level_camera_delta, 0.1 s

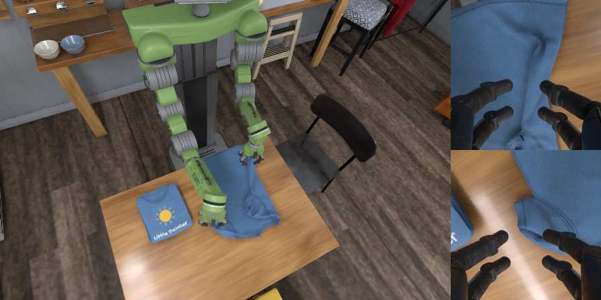R 18 1114 293, 0 100 0, 100 0 2, 40, tips 18 -28 147, 18 28 147, -18 28 147, -18 -28 147. L 189 1098 585, 0 100 -1, 99 0 15, 31, tips 18 23 146, 18 -23 146, -18 -23 146, -18 23 146. Base. Camera 1205, 6 86 50, 100 -6 0

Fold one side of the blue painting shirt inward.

R500500500500500500499t500500500i500500500m500500500r500500500 L513500530501496500499t500499500i500500500m500500500r500500500 B500500500
